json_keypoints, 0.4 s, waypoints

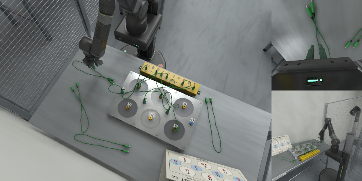R 465 -95 78, 1 0 -100, 97 -24 1, 17. Base. Camera 909 418 1195, -34 -17 -93, -44 90 0
{"arm": {"points": [463.6, -94.4, 198.4, 446.9, -90.1, 78.2, 483.2, -99.1, 78.6]}, "base": [0.0, 0.0, 0.000]}

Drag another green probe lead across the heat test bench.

{"arm": {"points": [465.1, -85.5, 193.2, 446.5, -81.5, 73.2, 482.9, -89.9, 73.2]}, "base": [-0.1, 0.0, 0.000]}
